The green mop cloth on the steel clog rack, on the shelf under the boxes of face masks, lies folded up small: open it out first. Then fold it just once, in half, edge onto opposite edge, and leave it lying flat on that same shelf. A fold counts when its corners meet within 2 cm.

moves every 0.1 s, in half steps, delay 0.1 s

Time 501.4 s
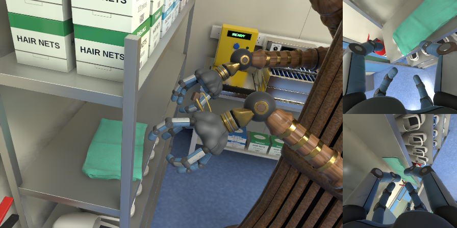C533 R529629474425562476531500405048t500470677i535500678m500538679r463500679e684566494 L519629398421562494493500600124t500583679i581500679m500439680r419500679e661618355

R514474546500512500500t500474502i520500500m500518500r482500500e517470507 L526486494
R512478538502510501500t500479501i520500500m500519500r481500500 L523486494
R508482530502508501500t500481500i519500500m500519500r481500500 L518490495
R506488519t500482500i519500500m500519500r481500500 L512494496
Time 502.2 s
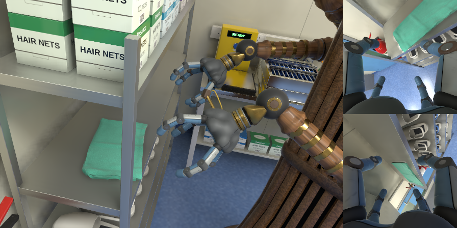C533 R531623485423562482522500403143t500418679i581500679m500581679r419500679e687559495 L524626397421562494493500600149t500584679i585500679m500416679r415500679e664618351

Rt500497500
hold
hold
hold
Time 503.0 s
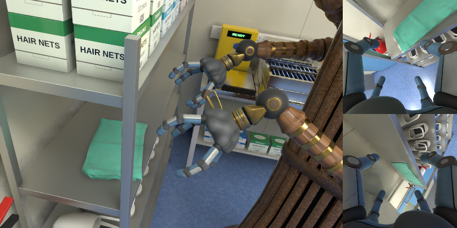C533 R531623485423562482522500403150t500415679i584500679m500585679r416500679e687559495 L524626397421562494493500600149t500584679i585500679m500416679r415500679e664618351

done
